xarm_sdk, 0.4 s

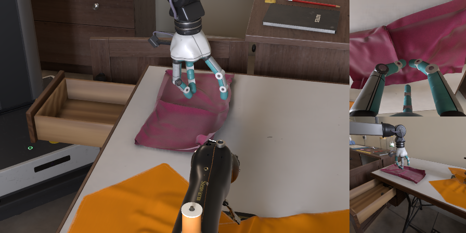R 961 146 803, 8 5 -100, -5 100 5, 50, tips 0 -13 148, 11 5 148, -64 37 147. Camera 1883 -503 1458, -71 46 -54, 54 84 0
arm.set_servo_cartesian([960.7, 145.9, 802.6, 177.2, 4.5, -177.2])
arm.set_gripper_position(299)
arm.move_thumb(0.0, -13.0, 148.0)
arm.move_index(10.6, 5.1, 147.7)
arm.move_middle(-64.4, 36.9, 146.6)

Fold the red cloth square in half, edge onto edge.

arm.set_servo_cartesian([960.4, 145.7, 791.9, 177.2, 4.5, -177.1])
arm.set_gripper_position(302)
arm.move_thumb(0.0, -12.5, 147.7)
arm.move_index(10.8, 5.1, 147.7)
arm.move_middle(-64.5, 36.9, 146.5)
